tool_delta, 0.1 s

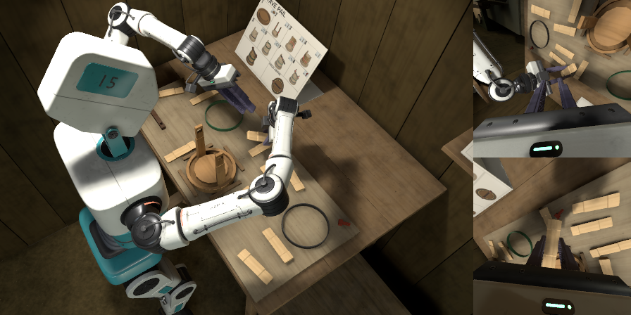R 108 1146 851, -14 94 30, 0 30 -95, 32. L 33 972 834, 60 78 -15, -68 60 41, 30. Base. Camera 1299, 0 83 56, 100 0 0

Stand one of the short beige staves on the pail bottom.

R506521474501490515468 L524484532501500500500 B500500500
